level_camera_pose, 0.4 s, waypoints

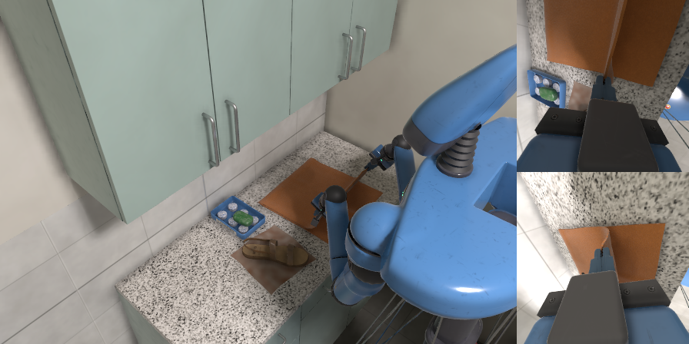R 448 1244 1444, -39 84 37, 63 54 -56, 3. L 200 1244 1172, -15 87 46, 67 43 -60, 3. Camera 2271, -2 66 75, 100 3 0
R612811611461584537563554444003 L550811543485587546567543440003

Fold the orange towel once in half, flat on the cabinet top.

R620824605472593524571536440001 L558824536495596529574523437000
